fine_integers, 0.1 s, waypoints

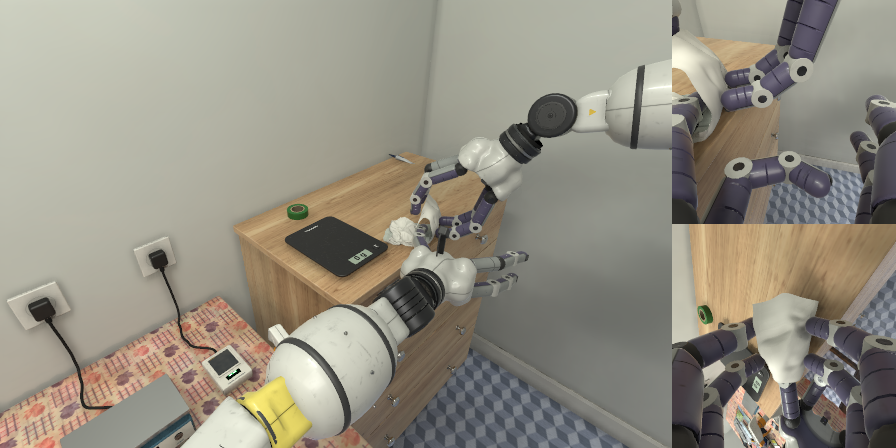R 839 -537 1013, 51 35 -79, -65 -44 -62, 59, tips 30 -42 234, 29 42 234, -29 42 235, -29 -42 235. L 739 -552 941, 31 -92 -23, -94 -33 5, 202, tips 29 125 233, 29 -116 236, -29 35 156, -29 117 235. Camera 308 116 1485, 71 -47 -52, -57 -82 -2
83853,-53710,101250,-22261,11846,-4085,5882,2957,-4236,23444,2948,4207,23438,-2948,4233,23459,-2948,-4226,23495,73882,-55191,94148,16534,-11281,12671,20170,2948,12502,23283,2948,-11639,23569,-2948,3455,15562,-2948,11663,23461

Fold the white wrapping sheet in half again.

84329,-54081,102850,-22373,11342,-3983,5911,2957,-4189,23456,2948,4224,23455,-2948,4285,23454,-2948,-4214,23501,73726,-55273,93883,16542,-11221,12453,20170,2948,12512,23277,2948,-11931,23259,-2948,3452,15630,-2948,11691,23447
